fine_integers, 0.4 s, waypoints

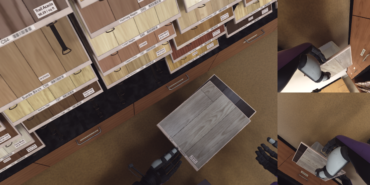R 337 -632 421, 97 14 -18, -18 -2 -98, 106, tips 26 16 217, 37 148 219, 7 148 220, -22 149 213, -49 153 191. L 601 -172 311, 17 -98 14, -3 13 99, 62, tips 26 -37 218, 37 -126 219, 7 -126 219, -22 -128 213, -48 -131 191. Camera 533 125 1899, 30 -19 -93, -53 -85 0
33748,-63162,42075,-14115,12284,-10220,10586,2591,1569,21745,3650,14796,21943,694,14754,21950,-2225,14910,21264,-4853,15271,19132,60089,-17190,31067,14295,1240,1446,6245,2644,-3740,21817,3702,-12583,21944,745,-12627,21875,-2162,-12807,21284,-4800,-13118,19139

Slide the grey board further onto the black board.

33795,-63161,42029,-14070,12241,-10312,10617,2593,1547,21743,3646,14818,21943,695,14776,21954,-2223,14932,21266,-4843,15270,19133,60999,-22062,31221,14185,1248,1429,6320,2657,-3785,21723,3701,-12721,21977,745,-12640,21881,-2162,-12802,21280,-4801,-13125,19140
